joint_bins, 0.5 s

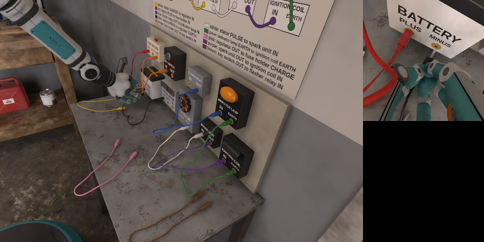R joints -3 26 118 18 -13 111, 705 16 54, 74 -3 -67, -43 -79 -43, 3, tips 0 -8 147, 9 -2 147, 4 8 148, -7 10 145, -11 -4 146. Torso joints 563. Base. Camera 216 -711 553, 59 55 -59, 71 -70 5

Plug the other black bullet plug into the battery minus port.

132 131 118 112 148 140 0 128 128 128 128 128 128 128 128 128 128 128 128 128 128 128 128 128 128 128
